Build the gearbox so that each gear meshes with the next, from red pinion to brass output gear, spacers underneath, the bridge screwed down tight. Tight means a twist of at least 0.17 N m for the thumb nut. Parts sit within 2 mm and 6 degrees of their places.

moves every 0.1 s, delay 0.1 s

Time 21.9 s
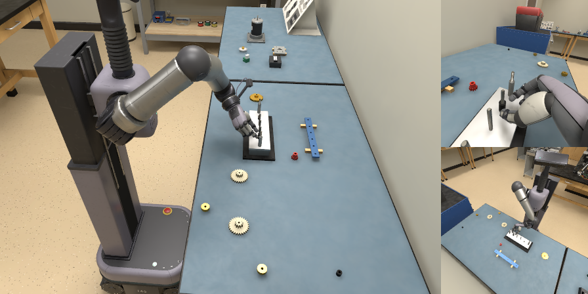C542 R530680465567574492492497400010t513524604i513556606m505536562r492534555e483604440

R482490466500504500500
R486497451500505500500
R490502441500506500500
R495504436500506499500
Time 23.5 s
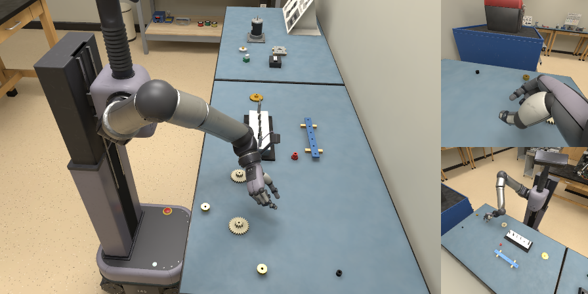C542 R540680388564573478468500405014t513521605i513558606m505537563r492534555e467603395

R533505444499505499500
R536506445499505499500
R538507448500505499500
R538507452500504499500
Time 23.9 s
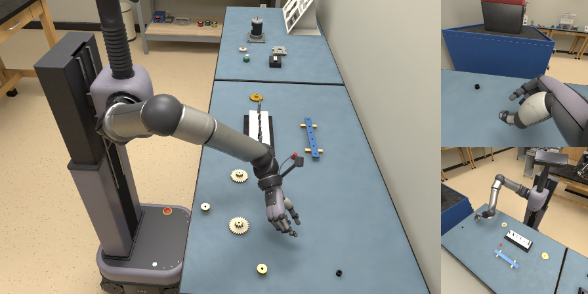C542 R551682368563573474462499407014t513521605i513558606m505537563r492534555e470609392

R536507458500504499500
R530506466
R523504476500502499500
R514502486
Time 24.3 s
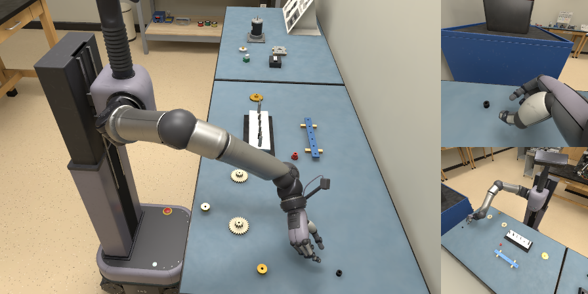C542 R562685353562573471458500409014t513521605i513558606m505537563r492534555e478619392

R507500494
hold
hold
R500499501
hold
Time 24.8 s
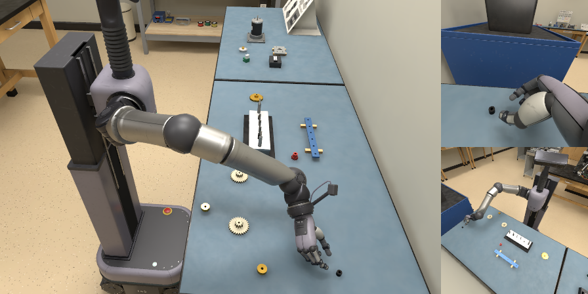C542 R565686351562573471458500409014t513521605i513558606m505537563r492534555e480623393

hold
R505504499
R510509497
R513513495
R513514495
